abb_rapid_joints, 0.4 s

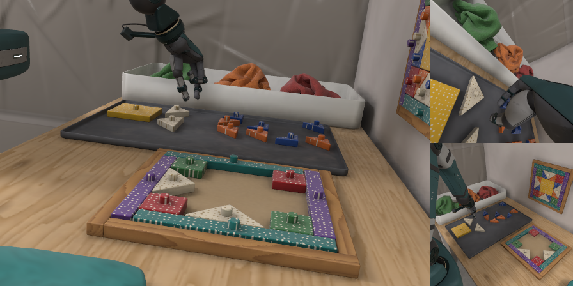R joints -39 27 126 -13 -24, 449 315 856, 22 -14 -97, 53 85 0, 11, tips 15 28 125, 16 65 126, 7 43 74. Torso joints 591. Base. Camera 586 -661 1033, -7 96 -28, 99 10 9
MoveAbsJ [-39.0,26.9,126.4,-12.9,-23.9], vmax, fine, tool0;
g_MoveTo 11.2;
Set_thumb [15.1,28.1,124.7];
Set_index [15.5,65.2,125.5];
Set_middle [6.6,43.4,73.7];
Set_torso [590.9];
Set_base [0.0,0.0,0.0];

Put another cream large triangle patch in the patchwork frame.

MoveAbsJ [-45.0,29.0,126.8,-15.6,-25.0], vmax, fine, tool0;
Set_thumb [14.7,27.5,124.7];
Set_middle [6.6,43.5,73.3];
